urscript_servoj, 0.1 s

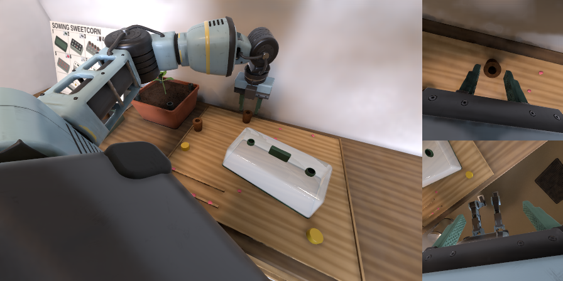R joints 138 32 -59 120 -56 115 -81, 339 -137 271, 0 0 -100, 0 -100 0, 110. L joints -49 137 84 84 -92 87 -117, 617 292 72, 13 6 -99, 38 -93 0, 45. Torso joints 325. Base. Head 46 48. Camera 195 57 405, 47 48 -74, 72 -70 0
servoj([2.4124, 0.5621, -1.0266, 2.0896, -0.9757, 2.0119, -1.4100]) # right
rq_move(0) # right
servoj([-0.8635, 2.3855, 1.4748, 1.4728, -1.5981, 1.5171, -2.0406]) # left
rq_move(150) # left
set_torso([0.325])
set_base([0.000, 0.000, 0.0000])
set_head([0.7984, 0.8311])

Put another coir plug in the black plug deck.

servoj([2.3976, 0.5672, -1.0323, 2.1008, -0.9855, 2.0042, -1.4119]) # right
servoj([-0.8811, 2.3835, 1.4355, 1.4771, -1.6026, 1.4689, -2.0358]) # left
set_torso([0.331])
set_base([0.000, 0.000, -0.0001])
